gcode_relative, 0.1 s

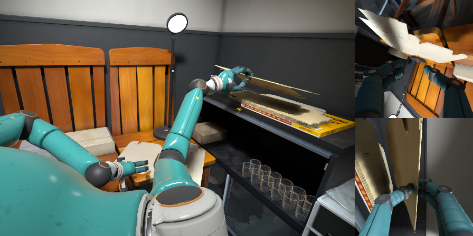R 806 -398 497, 58 -80 16, -11 11 99, 0, tips 0 -6 143, 12 8 146, -12 8 146. L 602 2 139, 87 -18 -45, 5 96 -29, 39, tips 0 29 146, 12 -27 146, -12 -28 147. Base. Camera -41 -242 626, 92 13 -37, 17 -98 5

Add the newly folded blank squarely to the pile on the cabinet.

T1 G91 G1 X4.6 Y-12.6 Z-0.3 A0.1 B0.1 C-2.9 S0.0
T2 G91 G1 X3.9 Y-3.9 Z-0.5 A0.0 B1.7 C-1.0 S39.4
